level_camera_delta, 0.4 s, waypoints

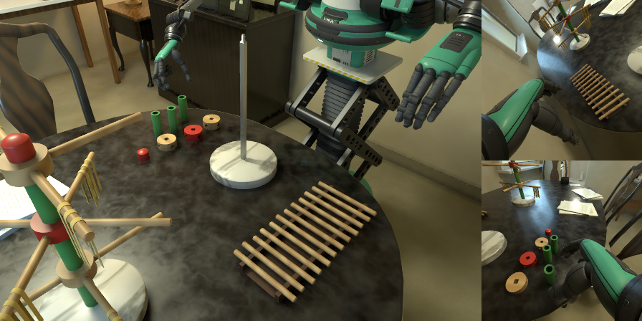R -214 500 1073, 37 84 -40, -74 1 -67, 75, tips 15 1 124, 23 89 125, 6 93 125, -10 40 66, -21 39 60. L 327 313 562, 0 100 0, 77 0 63, 96, tips 15 12 123, 21 -106 124, 4 -106 125, -13 -107 122, -28 -104 102. Base. Camera 627, 0 61 79, 100 0 0

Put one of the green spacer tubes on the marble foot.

R503532492499491500474t500512500i500488500m500487500r500501500l500500500 L500500500 B500500500
